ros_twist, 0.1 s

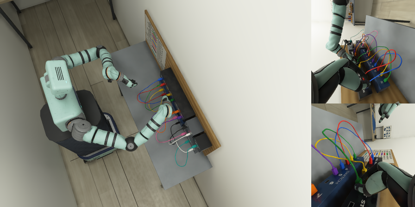R 650 -246 1092, 61 0 -80, -2 100 -2, 4, tips 16 28 104, 13 52 105, 6 38 52. L 480 -40 1130, 69 19 -70, -26 97 0, 1, tips 13 -30 105, 13 -49 106, 5 -36 62. Base. Camera 292 -716 2576, 16 31 -94, 91 -42 2

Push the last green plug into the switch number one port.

right_twist: {linear: {x: -0.036, y: -0.001, z: 0.061}, angular: {x: 0.00, y: 0.00, z: 0.00}}
right_gripper: {position: 0.006}
right_thumb: {thumb_x: 0.000, thumb_y: 0.000, thumb_z: 0.000}
right_index: {index_x: -0.003, index_y: 0.016, index_z: 0.005}
right_middle: {middle_x: 0.000, middle_y: 0.000, middle_z: 0.000}
left_twist: {linear: {x: -0.157, y: 0.158, z: 0.023}, angular: {x: -0.01, y: -0.02, z: -0.59}}
left_gripper: {position: 0.022}
left_thumb: {thumb_x: 0.000, thumb_y: 0.057, thumb_z: 0.000}
left_index: {index_x: 0.009, index_y: -0.057, index_z: 0.000}
left_middle: {middle_x: 0.000, middle_y: 0.000, middle_z: 0.000}
cmd_vel: {linear: {x: 0.000, y: 0.000}, angular: {z: 0.00}}
